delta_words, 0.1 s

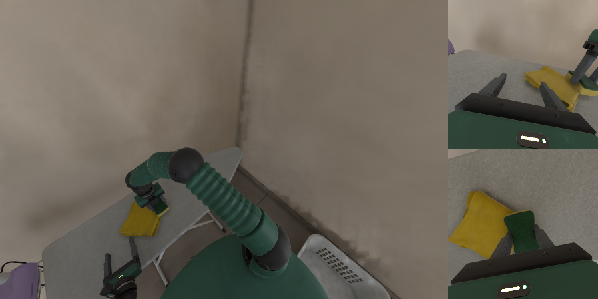R -335 775 300, 1 100 0, 73 0 68, 52. L -447 777 110, -59 26 77, 79 0 61, 85. Base. Head -43 49. Camera 841, 0 75 66, 100 0 0

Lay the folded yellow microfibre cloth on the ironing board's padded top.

R away 4 close 1 L right 0 B500500500
